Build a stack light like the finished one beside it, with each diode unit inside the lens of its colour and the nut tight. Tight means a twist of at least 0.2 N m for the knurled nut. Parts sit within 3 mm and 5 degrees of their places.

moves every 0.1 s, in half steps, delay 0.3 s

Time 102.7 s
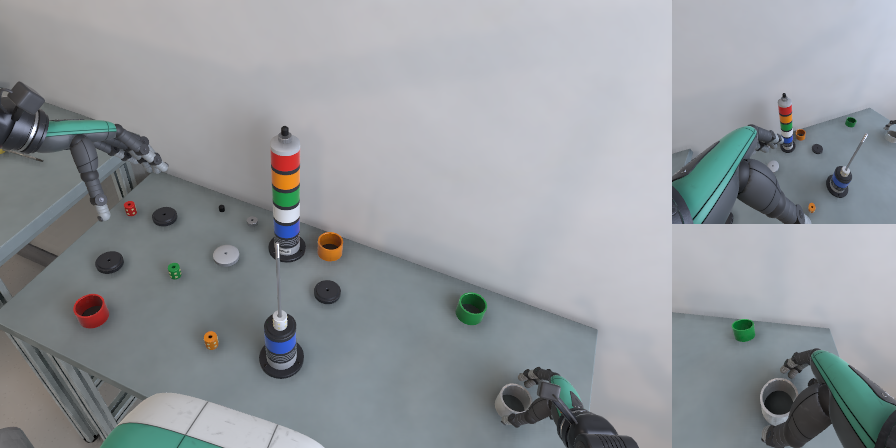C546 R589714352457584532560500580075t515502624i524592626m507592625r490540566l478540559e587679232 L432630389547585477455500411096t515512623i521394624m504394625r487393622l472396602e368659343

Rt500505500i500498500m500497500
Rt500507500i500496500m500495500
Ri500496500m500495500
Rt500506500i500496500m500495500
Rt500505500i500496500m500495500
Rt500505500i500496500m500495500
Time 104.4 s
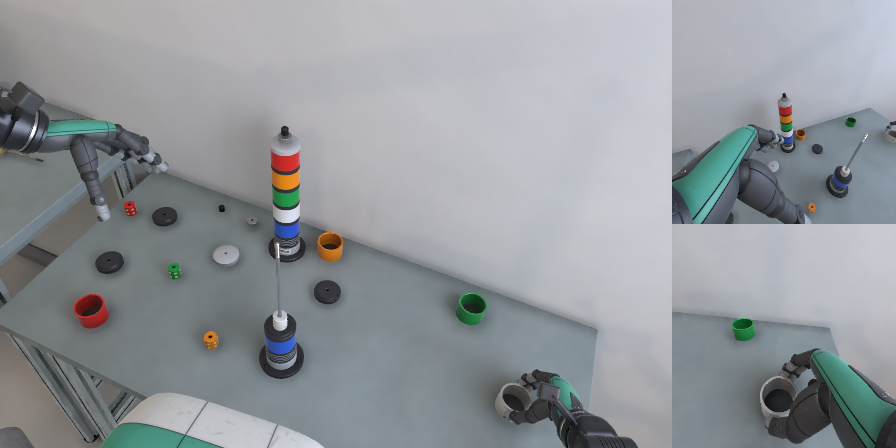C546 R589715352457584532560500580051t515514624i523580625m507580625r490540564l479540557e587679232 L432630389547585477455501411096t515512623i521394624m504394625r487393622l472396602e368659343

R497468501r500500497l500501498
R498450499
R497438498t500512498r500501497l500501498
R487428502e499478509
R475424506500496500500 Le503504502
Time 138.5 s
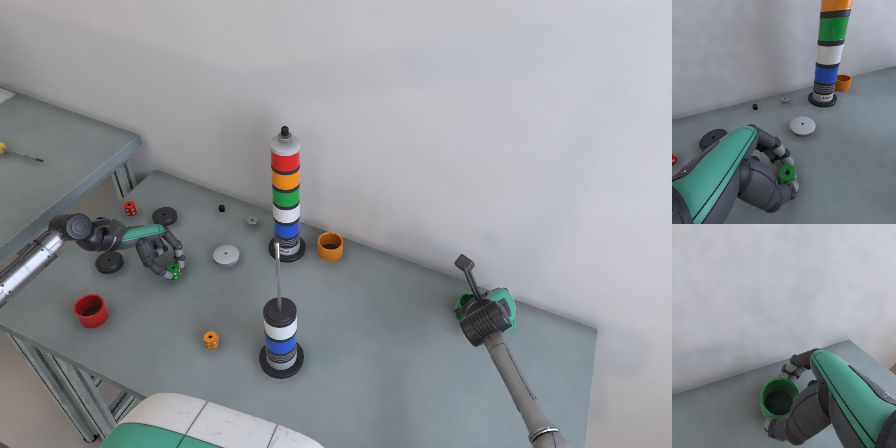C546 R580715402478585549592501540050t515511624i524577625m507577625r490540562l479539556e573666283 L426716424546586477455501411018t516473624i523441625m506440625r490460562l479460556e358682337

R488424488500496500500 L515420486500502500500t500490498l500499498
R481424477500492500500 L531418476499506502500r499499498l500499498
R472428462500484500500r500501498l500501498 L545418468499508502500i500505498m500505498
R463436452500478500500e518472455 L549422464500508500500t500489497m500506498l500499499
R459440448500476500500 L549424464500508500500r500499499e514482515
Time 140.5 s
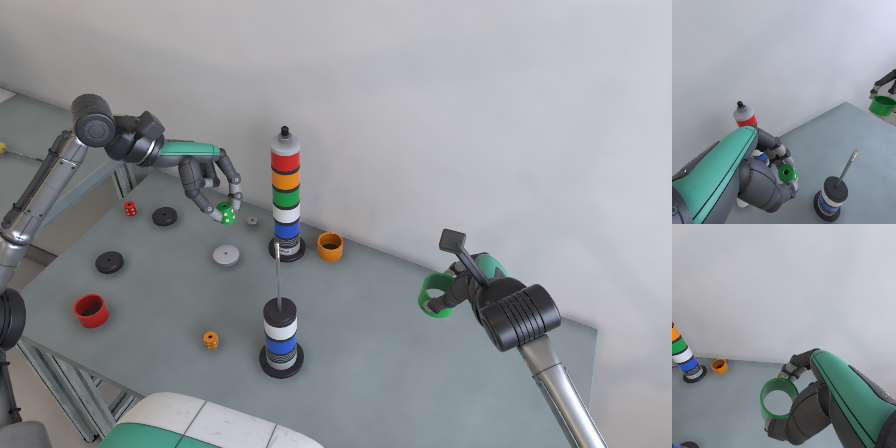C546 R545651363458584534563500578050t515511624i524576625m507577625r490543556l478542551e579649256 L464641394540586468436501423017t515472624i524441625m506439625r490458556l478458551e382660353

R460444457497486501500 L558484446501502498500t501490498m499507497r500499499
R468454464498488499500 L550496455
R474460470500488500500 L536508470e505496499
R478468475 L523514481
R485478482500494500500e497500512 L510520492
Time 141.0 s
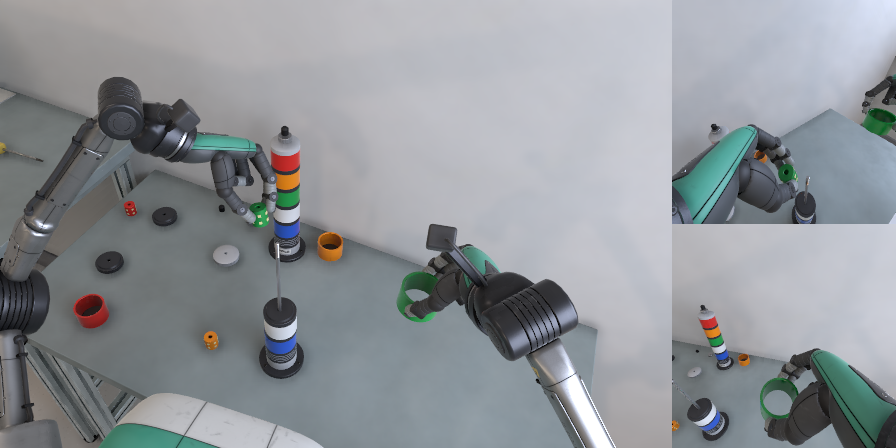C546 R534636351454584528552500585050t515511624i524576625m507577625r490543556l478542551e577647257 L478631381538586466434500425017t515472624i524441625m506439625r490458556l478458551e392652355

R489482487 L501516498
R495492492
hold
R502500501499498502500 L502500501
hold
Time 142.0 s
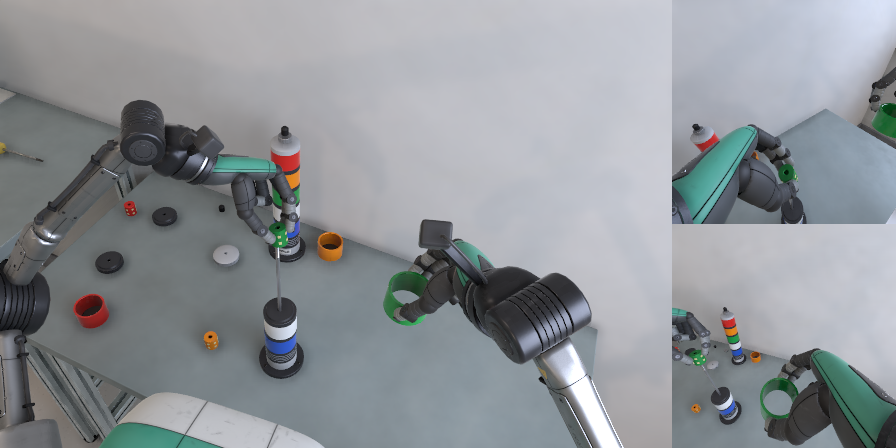C546 R528627344452585523545501590050t515511624i524576625m507577625r490543556l478542551e576645259 L485635376539586466433501426017t516472624i524441625m506440625r490457556l478458551e392653355

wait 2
L498498499501500503500t499490497
L498498499502500504500
L501498498504500505500
L501498498506500506500
L501498498509500508500
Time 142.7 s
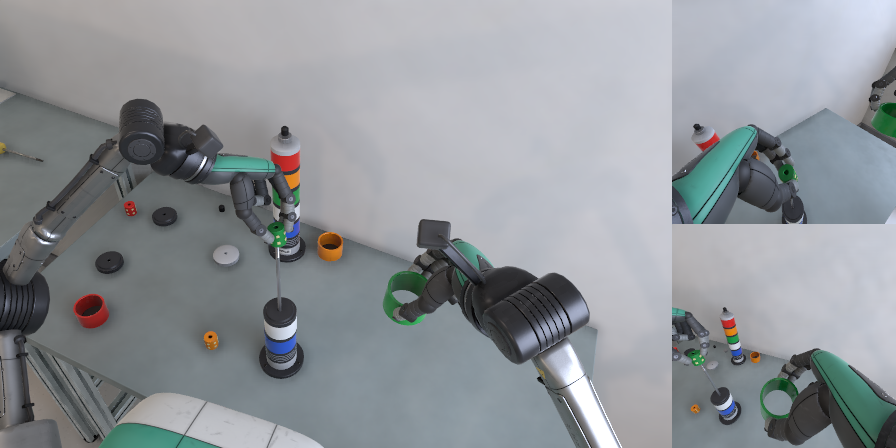C546 R528627344452585523545501589050t515511624i524576625m507577625r490543556l478542551e576645259 L484635376538586467433500426017t516472624i524441625m506440625r490457556l478458551e392653355

L501500498511500509500
L502500497509500508500
L501500498508500507500
L499498497508500507500
L499498497506500506500
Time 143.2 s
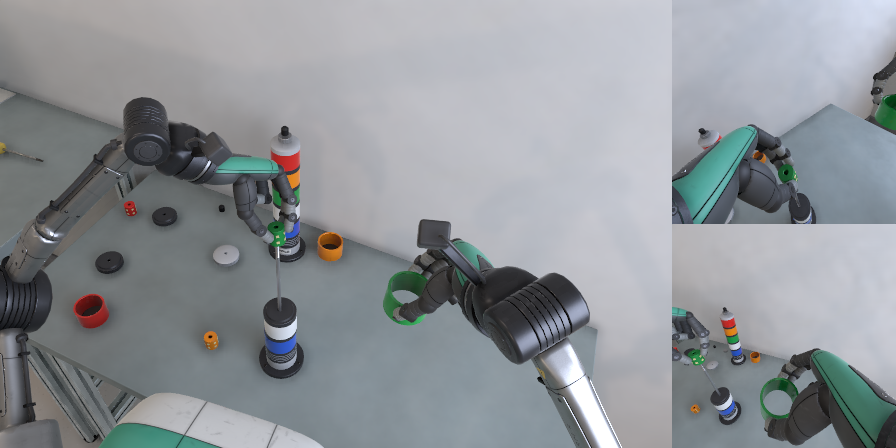C546 R528627344452585523545500589050t515511624i524576625m507577625r490543556l478542551e576645259 L485635376532591473433502426017t515472624i524441625m506440625r490457556l478458551e393651355

hold
Ri500494500m499493498 L500500500502500504500
hold
hold
hold
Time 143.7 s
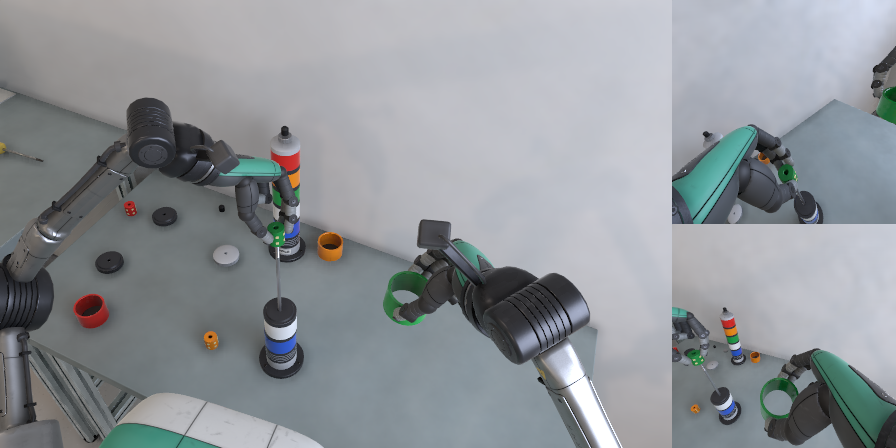C546 R528627344452585523545500589050t515511624i524576625m507577625r490543556l478542551e576645259 L485635376528593477433502426017t515472624i524441625m506440625r490457556l478458551e394649354

L500500500
L502500501
L502502501
L502504501
L500508500
L500508500
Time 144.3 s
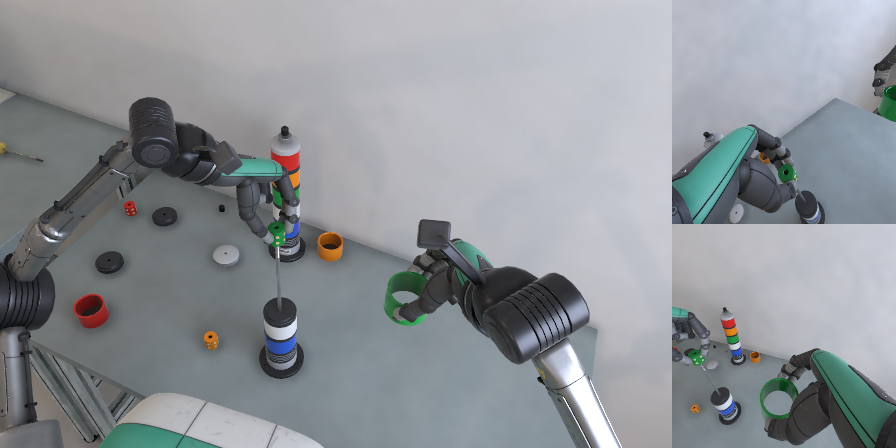C546 R528627344452585523545500589050t515511624i524576626m506576625r490543556l478542551e576645259 L485635376527594478433502426017t515472624i524441625m506440625r490457556l478458551e395649354

L500508500
L500508500
hold
L499502502
L500500500
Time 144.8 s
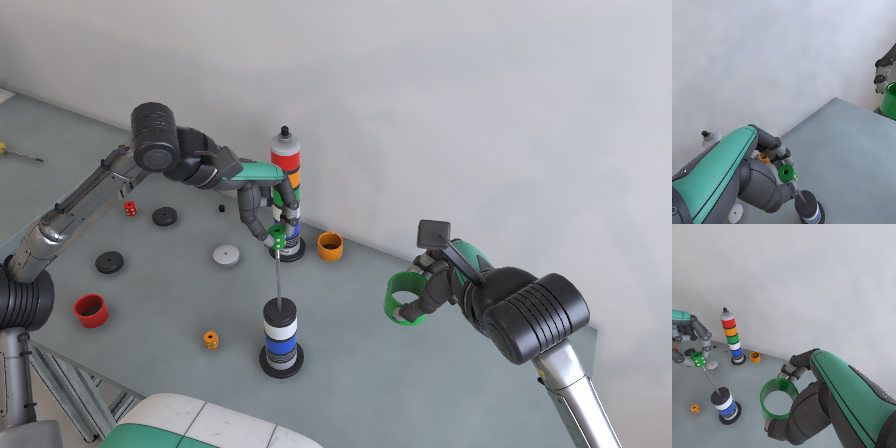C546 R528627344452585523545500589050t515511624i524576626m506576625r490543556l478542551e576645259 L485637376527594478433502426017t515472624i524441625m506440625r490457556l478458551e394650354

hold
hold
L500504500
L500508500
L499510502
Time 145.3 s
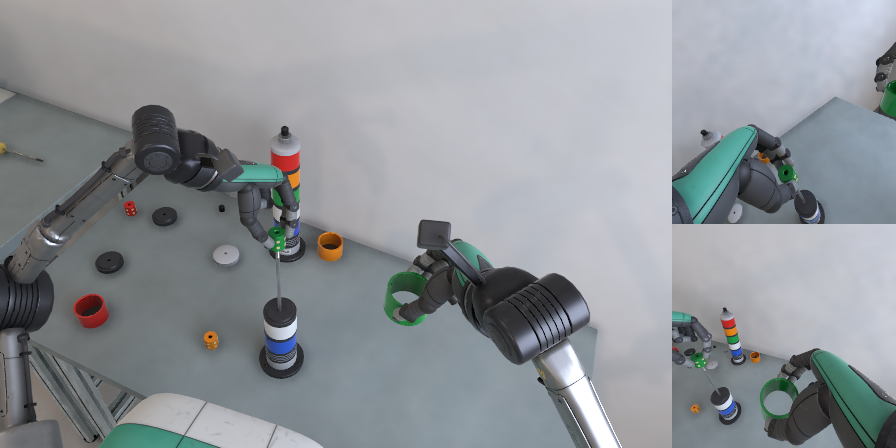C546 R528627344452585523545500589050t515511624i524576626m506576625r490543556l478542551e576645259 L485637376527594478433502426017t515472624i524442625m506440625r490457556l478458551e394650355

L501512503
L502516501
L501520503
L499522502
L500524500
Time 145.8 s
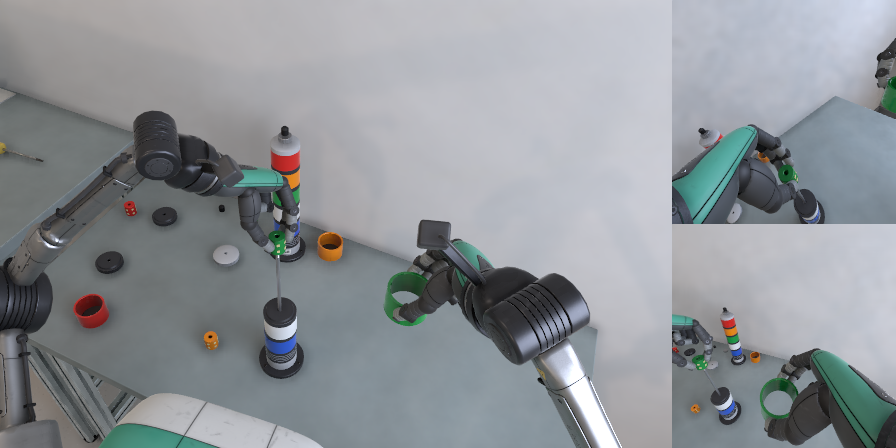C546 R528627344452585524545500589050t515511624i524576626m506576625r490543556l478542551e576645259 L485640376527594478433502426017t515473624i524442625m506441625r490457556l478458551e393651355

Rt500513499i499494499m501493498 L500526500
L499528502
L499530502
L499534502
L499540502
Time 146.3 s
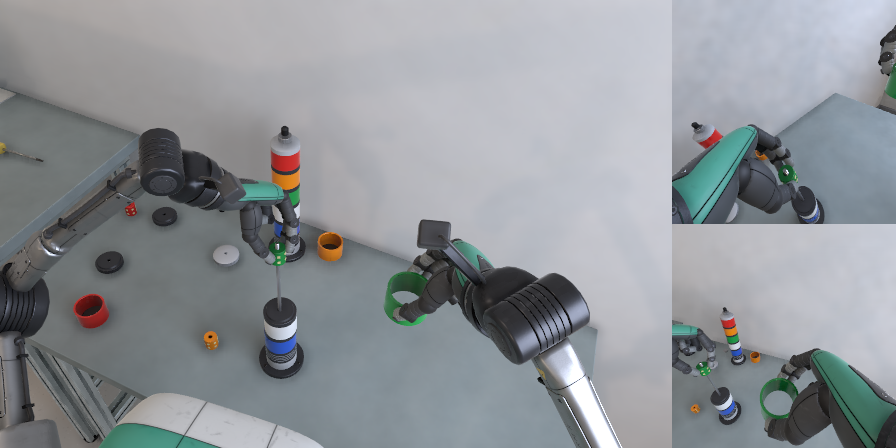C546 R528627344452585523545500589050t515511624i524576626m506576625r490543556l478542551e576645259 L485646376527594478433502426017t515473624i524442625m506441625r490457556l478458551e391655355

L499544502
L500546500
L500546500
L500546500e480516495
L502546501
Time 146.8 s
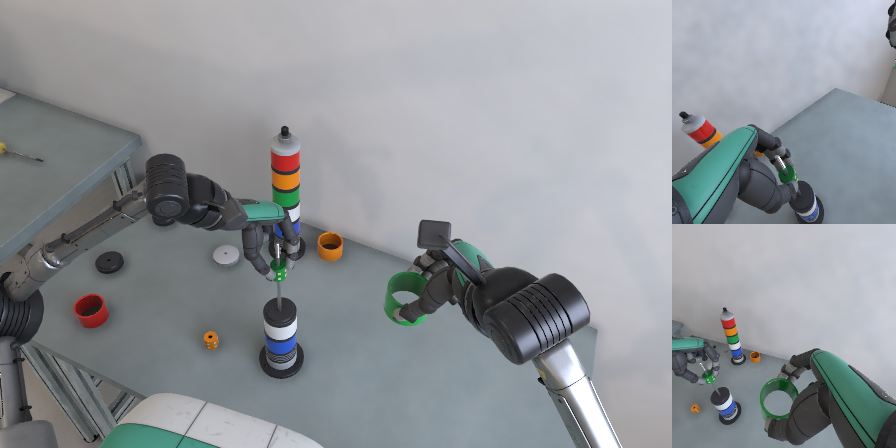C546 R528627344452585523545500589050t515511624i524576625m507576625r490543556l478542551e576645259 L485655376527594478433502426017t515473624i524442625m506441625r490457556l478458551e387660356

L502544501
L499546502
L499540502
L499534502
L499526502
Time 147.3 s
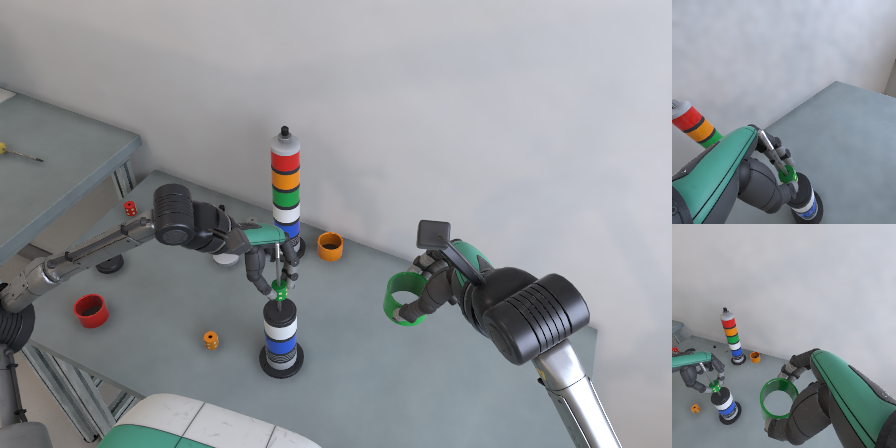C546 R528627344452585524545500589050t515511624i524576625m507576625r490543556l478542551e576645259 L485667376527594478433502426017t515473624i524442625m506441625r490457556l478458551e382664355

L500522500i499502499
L499516502
L499510502
hold
hold
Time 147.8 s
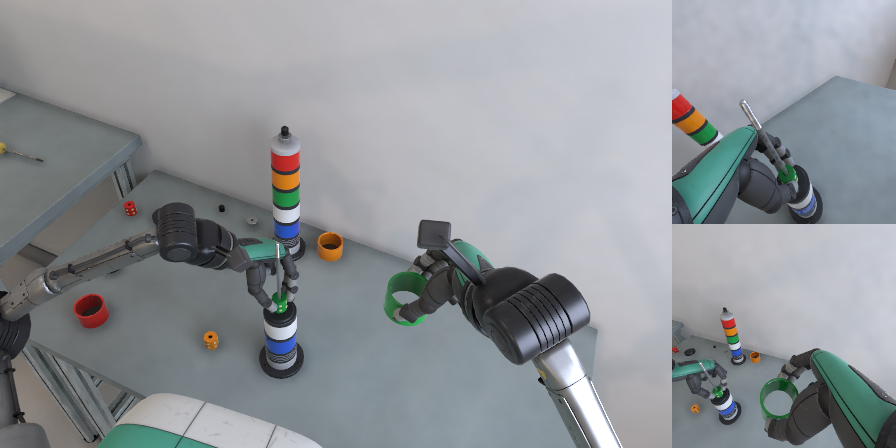C546 R528627344452585523545500589050t515511624i524576625m507576625r490543556l478542551e576645259 L485676376527594478433502426017t515473624i524442625m506441625r490457556l478458551e380668354

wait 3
Li500502500
Lt500495499i500501500m500502499
Rt502513499 Lt500501500i500500499m500499500
Li500499500
L500500500t500502500i500498500m500498500
Lt499502500i500497500m500497500
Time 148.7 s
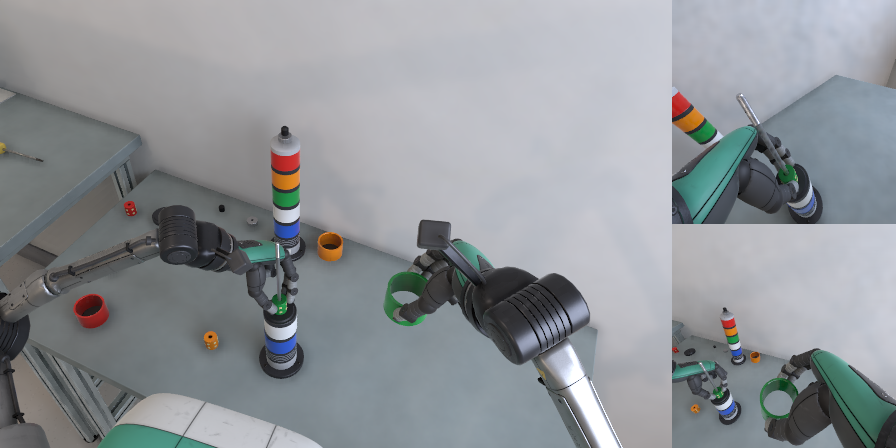C546 R528627344452585523545500589050t515511624i524576625m507576625r490543556l478542551e576645259 L485677376527594478433502426018t516474624i524441625m506441625r490457556l478458551e379669354

Lt500503500i500496500m500496500
Lt499508500i500487500m500488500r500502504l500502504
Lt499508500i500486500m500487500r500501503l500501503
Lt500504500i500490500r500502507l501502506
Lr500501504l500500503
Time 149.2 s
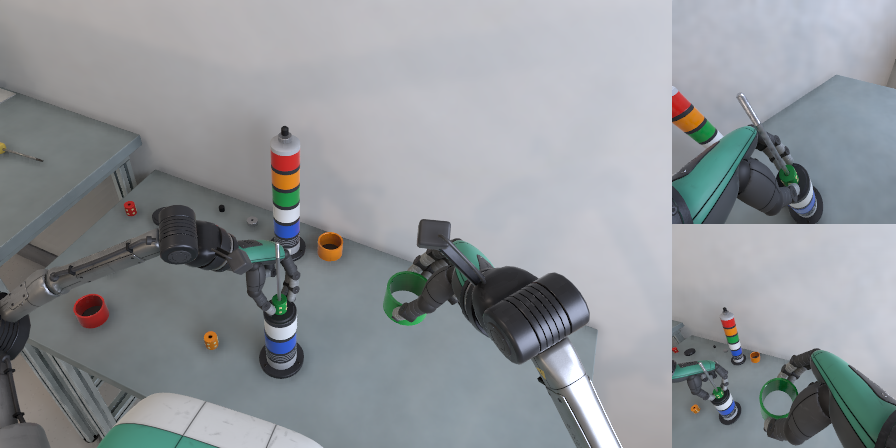C546 R528627344452585523545500589050t516511624i524576625m507576625r490543556l478542551e576645259 L485677376527594478433502426024t516477624i524438625m506437625r490457556l478458551e379669354

Lt500499500l500500503
Li500499500m501499500r500500502l500500502
Lr500500502
Lr500500502
Rt500513499m499494499 Lr500500502l500500501
hold
